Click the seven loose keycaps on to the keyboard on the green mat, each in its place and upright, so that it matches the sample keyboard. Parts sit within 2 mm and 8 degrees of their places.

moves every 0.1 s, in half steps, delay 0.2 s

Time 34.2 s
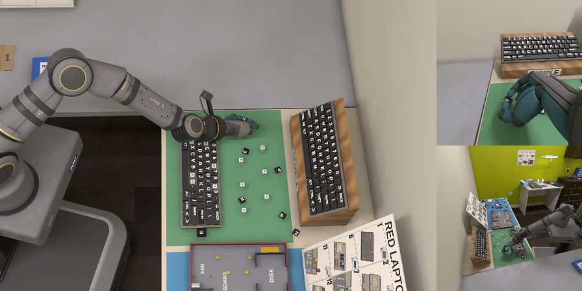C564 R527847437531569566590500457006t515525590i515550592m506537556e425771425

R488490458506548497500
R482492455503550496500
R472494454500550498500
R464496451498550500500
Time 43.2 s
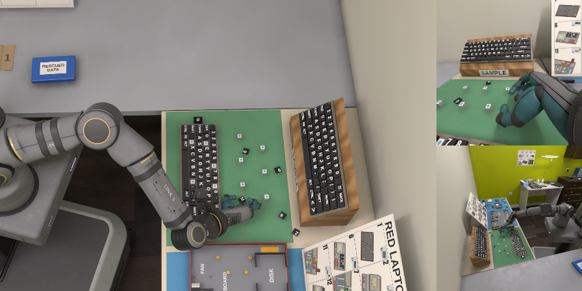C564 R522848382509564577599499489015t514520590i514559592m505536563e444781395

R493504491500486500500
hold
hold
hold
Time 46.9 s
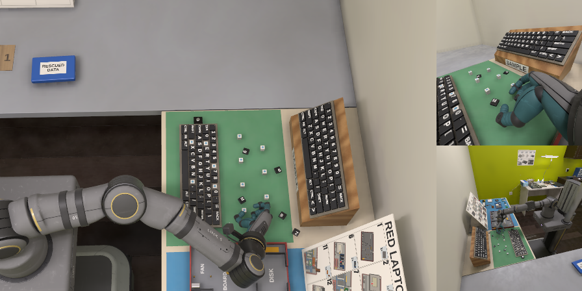C564 R526852377461565565586500551015t514520590i514559592m505536563e457792359

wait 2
R493508516498498499500
R487516534
R483524547
R484528550
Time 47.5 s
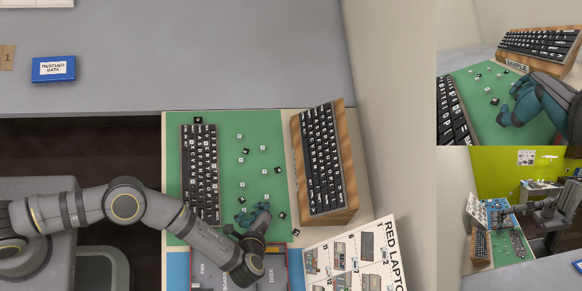C564 R526853377461566565586500551015t514520590i514559592m505536563e457792359

R487526538
R491524524
R496518514
R498514505
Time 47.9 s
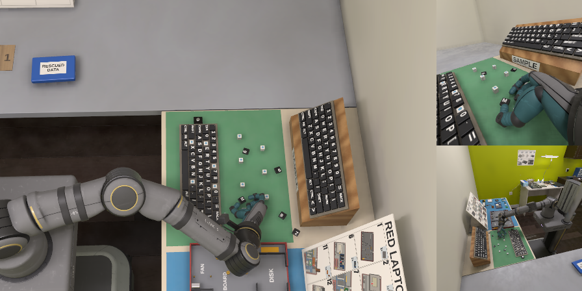C564 R524857384461566564585500552015t514520590i514559592m505536563e456793364

R499508502
hold
hold
Rt500505500i500495500
hold
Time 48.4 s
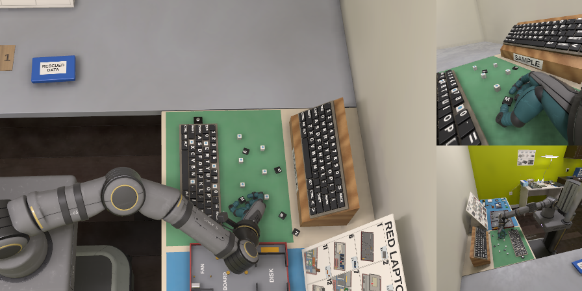C564 R523859386461566564585500552015t514520590i514559591m505536563e456794365

hold
Ri501496500
Ri501496500
Rt500502500i501496500
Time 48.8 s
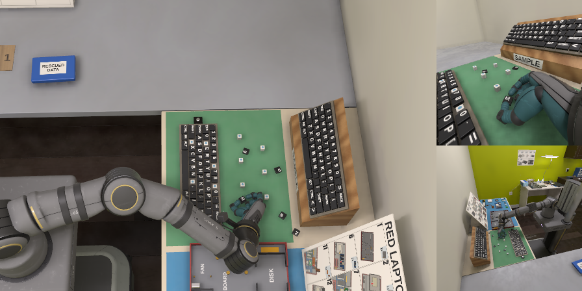C564 R523859386461566564585500552008t515524590i515555591m505536563e456794365

Rt500503500i500496500
Rt499500500i500499500
Rt499503498i500496498m500500498
R499496497t500507496i501493496m500500497
R499488497
R499478497t501509496i502491496m500500497
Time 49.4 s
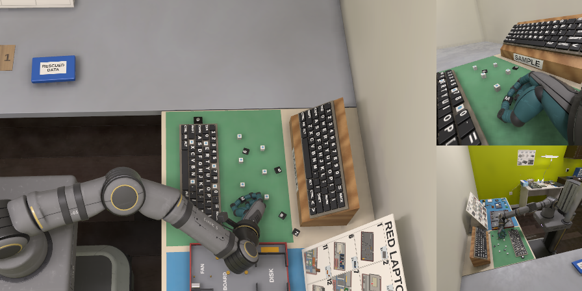C564 R523859386461566564585500552006t515525590i515551591m505536562e456794365

R500470500t500506498i501494498m500500497
R500466500t500504499i500496499
R500470500m500500497
hold
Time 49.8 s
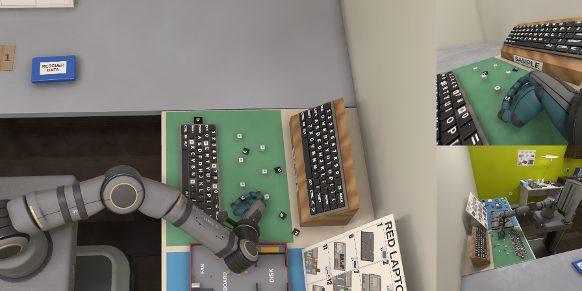C564 R523856386461566564585500552005t515526590i516551591m505536558e455792365

Ri501496498m500500497
hold
R499498497
hold
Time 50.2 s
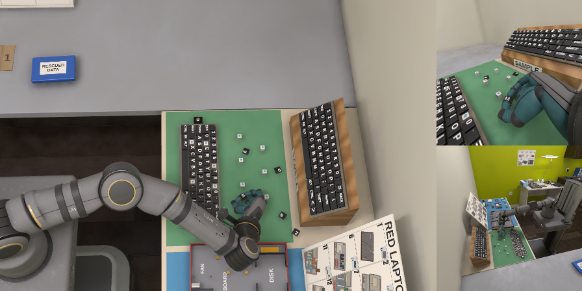C564 R523853386461566564585500552005t515526590i515551592m505537555e455790366

hold
R496488500t500503499i500497498m500501500
R489476504502504501500t500502499
R477468507502510501500i500498499m500500501e479462537
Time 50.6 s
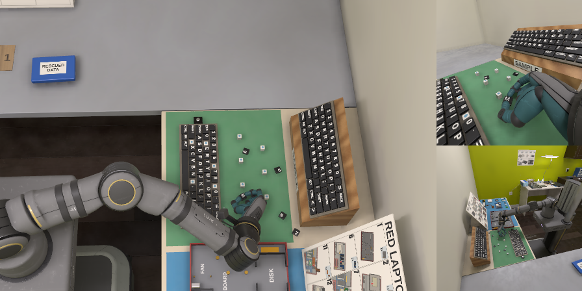C564 R523853386461566564585500552005t515526590i515551592m505536554e455789366

R464464512504516502500m500500502
R453470516502522501500m500500502
R443474518502524501500m500500502
R438480520500526500500
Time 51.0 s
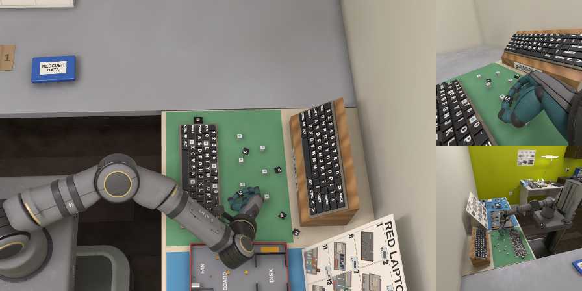C564 R521849387463565566588500548006t515525590i515551591m505537555e453785370

R433486522496528498500
R430492523492530499500e427438559
R425496525488532497500e418440559
R423502524484532497500e410444558
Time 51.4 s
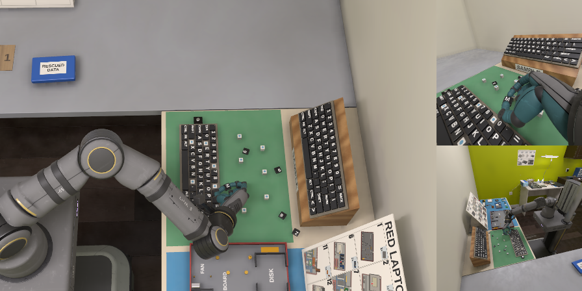C564 R512845390474565571594499535006t515526590i515551591m505537557e445774379

R423508524481532498500t501503499i501497499e404446551
R428516522479530497500e408456544
R439522518478526499500e418470535
R455528512483520499500
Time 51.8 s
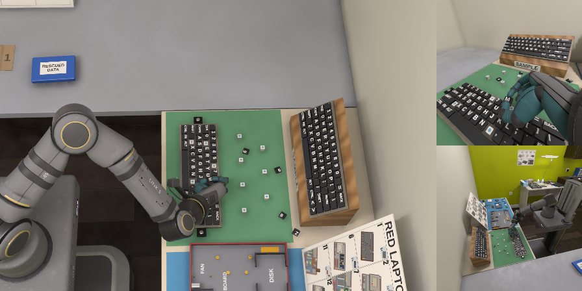C564 R501845394487571570598499518005t515526590i515551591m505537557e431765388

R468530507487514500500
R482524505
hold
R498506499
